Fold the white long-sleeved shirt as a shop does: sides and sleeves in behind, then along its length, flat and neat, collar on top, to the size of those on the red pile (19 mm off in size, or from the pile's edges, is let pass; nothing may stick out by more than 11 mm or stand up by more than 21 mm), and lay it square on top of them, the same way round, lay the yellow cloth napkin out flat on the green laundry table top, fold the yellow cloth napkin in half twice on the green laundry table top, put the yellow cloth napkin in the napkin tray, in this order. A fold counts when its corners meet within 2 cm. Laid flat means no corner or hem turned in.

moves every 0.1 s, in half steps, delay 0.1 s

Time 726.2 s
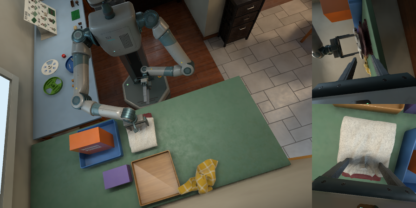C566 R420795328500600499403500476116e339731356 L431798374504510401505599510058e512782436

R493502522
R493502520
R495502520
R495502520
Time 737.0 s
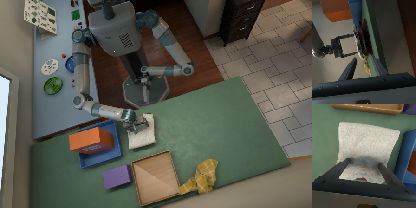C566 R420795325499600499403499477116e341733357 L431798374504510401505599510058e512782436

R500504494
R502502490
R502502488
R503502486
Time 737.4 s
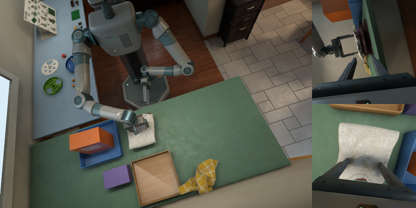C566 R420795324499600500403499477116e342732357 L431798375504510401505599510058e512782436

R503502486
R500502488
R500502492
R500502494
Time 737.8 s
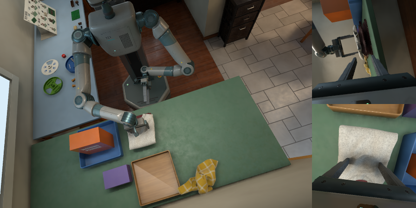C566 R421795322499600501403499477116e344732357 L431798374504510401505599510058e512782436

hold
hold
hold
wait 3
R498492500 L504486494
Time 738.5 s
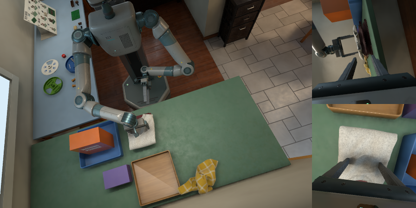C566 R421795322499600501403499477116e344732357 L431798374504510401505599510058e512782436

R500480498 L511470484502500500500
R500460494498498498500 L525448471506500500500
R502446494498498498497 L533432463510500500500
R502440498498494498500 L534428459514500501500e541436466
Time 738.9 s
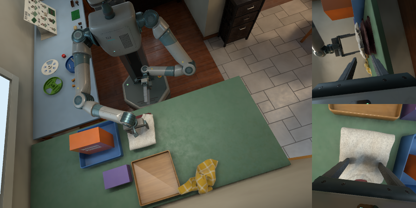C566 R421791321500600500403500476115e344730356 L434792371504512401505599513058e514779435

R500444502498486498494 L528432459518500501497
R494454504500476500500 L520444459522498501507
R488464506500468500494 L513456462528496503500
R482468509500462500500 L507464466530494503500
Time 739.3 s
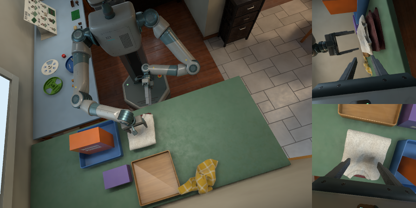C566 R421782321500600500406500467101e343725355 L439781363505524403504597524055e520769429

R477472513500460500493 L505468470532494503496
R471476513500458500500 L505472472532494501500
R469478515500458500494 L505474474532494503495
R465482515500460500500 L503478476532492503500
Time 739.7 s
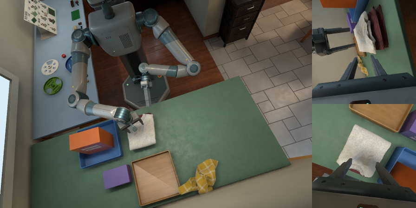C566 R417778322501600499416500445088e339723355 L440776358507542410501591542048e519762421

R465484517500460500493 L501482478532492503500e486458455
R465488519500460500500 L499486482532494503500
R467490521500458500494 L501488484532494503496
R469494521500458500500e468492501 L501492486532494503500
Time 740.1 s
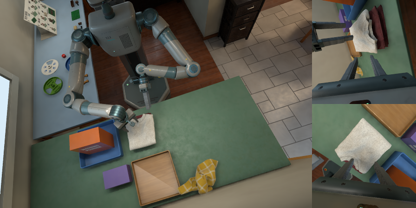C566 R411776325501600499432500426075e333722355 L441774354510559420498581559044e516754413

R471496521500460502493 L498498488532494503500
R471496519500460502500 L498502490534494505500e489462470
R475498519500460500494 L498504492538494507497e497448468
R477498517502460500500 L498502492540494508507e501434468
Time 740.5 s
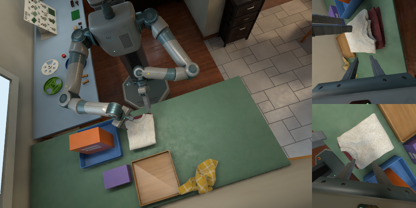C566 R406775328500600499453499412062e327720355 L441774351511574433493567574041e514749408

R477498517502460500493 L498502492540494510500e501432472
R477496519500460500500 L498500494540492510500e501432476
R475498521500460500494 L498500496540492510496e501434478
R475498521500460500500 L498498496540492510500e499436478
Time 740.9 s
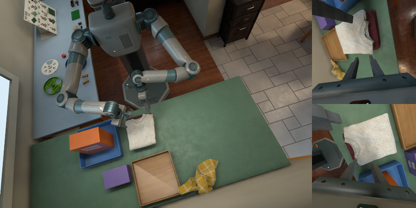C566 R403775331501600500476500403049e322720355 L441775349509588454487547587039e514738402

R477500523500460500493 L496500498540494510500e497440480
R477500525500460500500 L496500498540494510500e493444480
R477498525500460500495 L494500500538494509500e489448482
R479500523500460502500 L494500502538492509500
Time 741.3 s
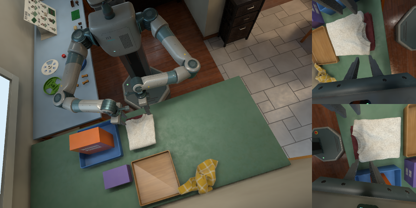C566 R398775334501600499500499400037e317720356 L440775349506597476481524595037e513727399

R479500519500464502500 L492498502536494509503
R485500517500470500500 L492498504528496507500
R489500514500480500500 L494498504520496505495
R494498508500488500500
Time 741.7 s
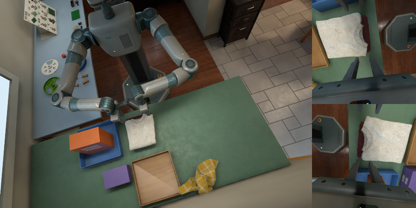C566 R395775338501600499521499402037e313720357 L439775349501600496477504597040e509722396

R498498504500496500503
hold
R500498502500500500496
hold
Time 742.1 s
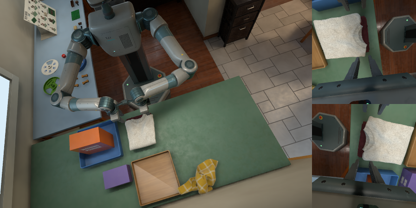C566 R395775338501600500524499403040e312720357 L439775349500600500476501597034e508722395

hold
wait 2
R502502504498500500500 L500504502498500500500
R504510506494500500500 L500510502496500500503
R504524508488500498500 L498522502492500500500
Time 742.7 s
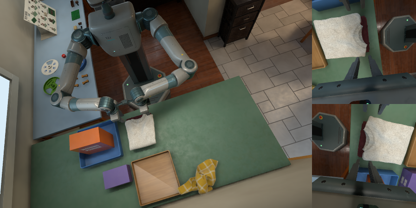C566 R395776338501600499524499403034e312720357 L439775349501600499476501597034e508723395

R504536508482500495503 L498530500488500498495
R502542506478500495500 L498538500484500497500
R504546504478502495500 L500542500484500495500
R502546500482502495496 L500546502486500497500
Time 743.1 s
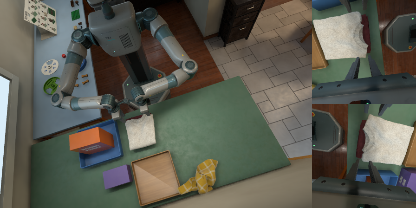C566 R395781339503599490524490403037e310724358 L438780348502600493476507597032e509726396

R498546496488500498500 L502546500490500498500
R496544496 L502546498
R498540496 L502544498
R500532500 L502536500
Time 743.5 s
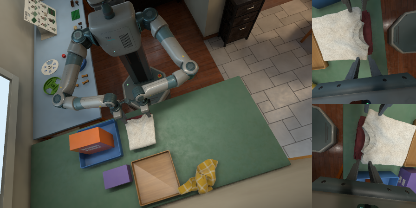C566 R395789338504598482523481405033e308729360 L439789348503599486476514596032e510731398

R502520500 L500524500
R502510502 L500514502
hold
L500500502
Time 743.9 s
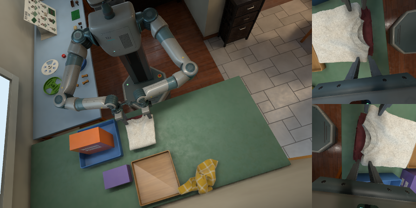C566 R395794338504598482523481405033e308731360 L439794348503599486476514596032e510734399

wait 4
L500496502
hold
hold
hold
L500500504
R500504500 L498506504
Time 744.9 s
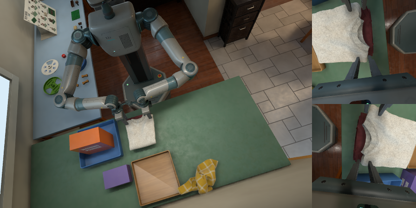C566 R395794338504598482523481405033e308732360 L439794348503599486476514596032e510734399

R502510500 L498512506
R502514498 L500518504
R502514498 L500518502
R500512498 L502514500
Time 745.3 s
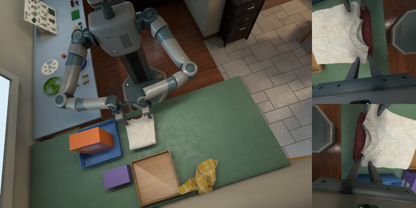C566 R396796337504598482523481405033e308732361 L438796348503599486476514596032e510735399

R500508500 L500510502
L500508502
hold
hold
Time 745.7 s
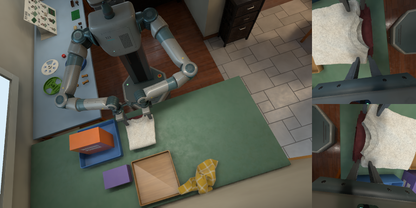C566 R396798337504598482523481405033e309733361 L439798348503599486476514596032e510736399

R500502502500500500495 L500502502500500500493
L500502502
R500502502
hold
R500502502500500500494 L500504504500500500497
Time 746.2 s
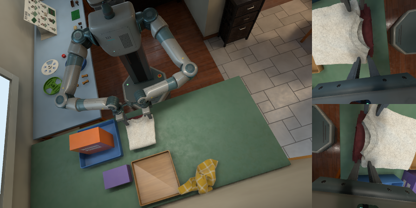C566 R396798337504598482523481405028e308734361 L439798348503599486476515596026e510736399

hold
R500502502500500500497 L500504504502500500495
R500504502
hold
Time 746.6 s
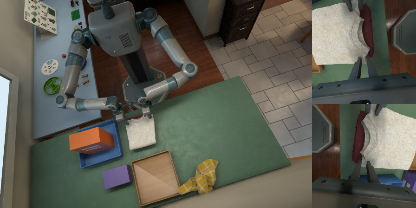C566 R396798337505598481523481405020e308734361 L439798348503599485476515596019e510736400

hold
R500502502500500500494 L500504504502500500495
hold
R498504504502500500495 L500504504502500500495
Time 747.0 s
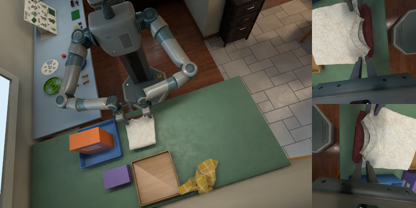C566 R396798337505598481523480405015e308734361 L439798348503599485476515596015e510736399

hold
R498504504502500500496 L500506506502500500496
hold
L500506506502500500497
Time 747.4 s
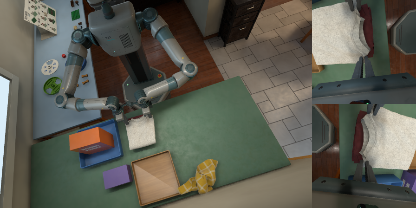C566 R396798337505598481523480405010e308734361 L439798348503599485476515596008e510736399

R498506504502500502496 L500504506
hold
R500504506
hold
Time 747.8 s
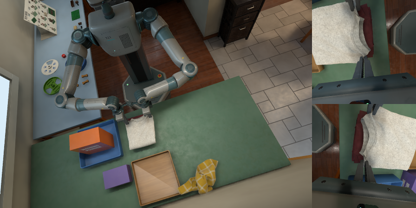C566 R396798337505598481524480405007e308733361 L439798348503599485476515596005e510736400

L500504504502500500490
hold
hold
hold
hold
hold
hold
hold
hold
hold
hold
hold
R498504504
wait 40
R500502504 L498502504
R500498504502502500500 L498498504
R500488504504502500500 L496488504
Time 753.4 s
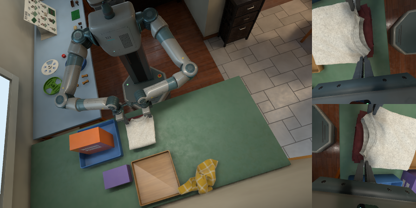C566 R396797337504598481524480405006e308733361 L439798348503599486476515596004e510736399

R502478504 L496476502502502498500
R502470502506500500490 L496468498
R502466498506500502500 L498464496
R502466496506500502500 L498464494
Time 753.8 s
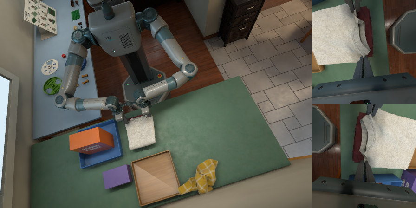C566 R396795337504598483523482404004e309732360 L438795348504599487477514596004e509734398

R502466494506500502500 L498466492
R500466492506500500500 L500468490502500502500
R498464490506500500500 L502468488
R500466490506500500500 L503468486504500502500
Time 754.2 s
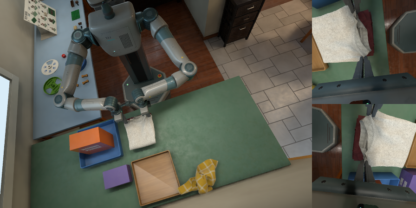C566 R396789336503599487523486404004e310728359 L438789346504599487477513596004e509731397

R500470490504500502500 L502470488504500500500
R502476492504500502500 L502476490
R502484494 L502484492
R502490496 L502490496
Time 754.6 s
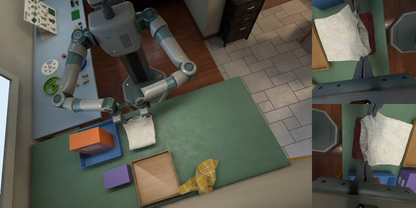C566 R396784334503599490523490403004e312725358 L438784344503599490477511597004e508728396

hold
hold
hold
R500494500 L500494498
R500488496 L500488496502498500500
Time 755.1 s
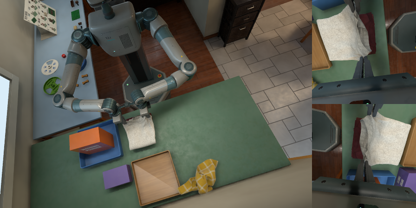C566 R397783333502600491523490403004e312725358 L438783343503599490477511597004e507727395

R502478490502500500500 L502478490
R507470482 L505468484504500502500
R507464476502500500500 L505462480
R507462474502500502500 L507460476502500502500
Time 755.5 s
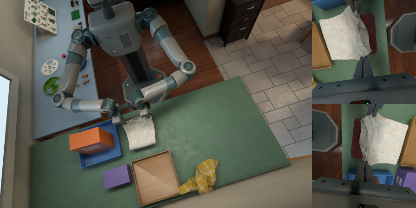C566 R397780331502600491523491403004e313723357 L439780341503600491476510597004e507725394

R505460474504500502500 L507460474502498502500
R505458472 L507458472504498500500
R507458472502500500500 L507458470504500500500
R507460474502498500500 L507458470
